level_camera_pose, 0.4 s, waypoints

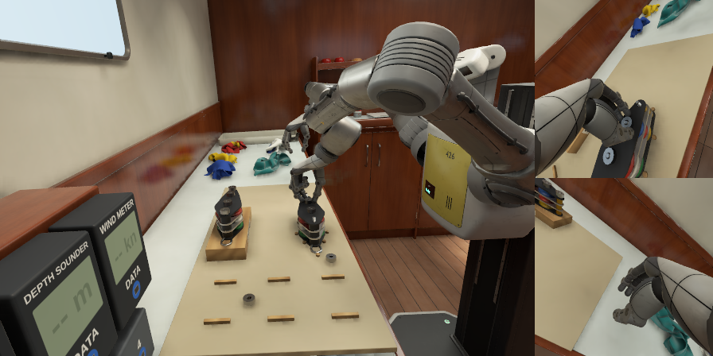R 103 294 1223, 0 100 0, -100 0 1, 35, tips 14 25 134, 26 76 135, 7 76 135, -11 44 71. L 100 351 841, 0 100 0, 83 0 -56, 20, tips 15 -31 134, 26 -68 135, 6 -67 135, -12 -46 60. Base. Camera 1269, -2 32 95, 100 6 0
R526573556500600500400500501035t500500500i500500500m500500500r500500500 L525588460500600500583500444020t500500500i500500500m500500500r500500500 B500500500

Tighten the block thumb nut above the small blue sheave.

L525587460500600500594500467031t499505500i500494501m500494500r500501504
